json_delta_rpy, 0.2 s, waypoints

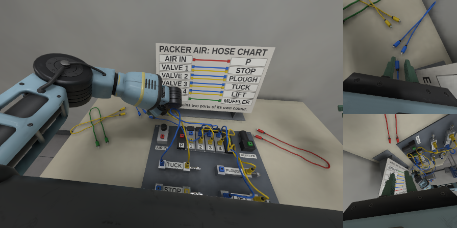R 464 -519 251, 26 70 -67, -94 34 0, 25. L 572 155 61, 29 59 -76, 90 -44 0, 25. Base. Head 5 50. Camera 175 7 522, 64 6 -76, 9 -100 0

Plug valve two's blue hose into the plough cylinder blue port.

{"right": {"position": {"x": 0.3, "y": -0.1, "z": -0.1}}, "left": {"position": {"x": 0.0, "y": 0.0, "z": -5.0}}}
